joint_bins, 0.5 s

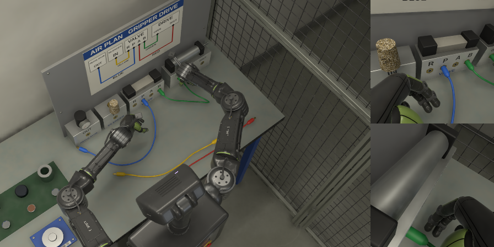R joints 91 60 -115 61 73 -62 109, 548 -578 55, 22 20 -95, -4 -98 -21, 27, tips 15 26 124, 24 68 125, 6 68 125, -10 40 66, -21 39 60. L joints 79 -5 -91 72 62 -45 91, 480 -262 125, -28 -60 -75, -96 20 20, 30, tips 15 -24 124, 24 -69 125, 6 -69 125, -10 -40 66, -21 -39 60. Torso joints 466. Base. Camera -228 342 1856, 30 -38 -88, -70 -71 6

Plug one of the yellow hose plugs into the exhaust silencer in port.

138 137 129 141 124 119 129 80 128 126 128 129 129 128 128 129 128 128 128 128 128 128 128 128 140 129 140 127 127 128 79 128 128 128 128 128 128 128 128 128 128 128 128 128 128 128 128 128 128 128
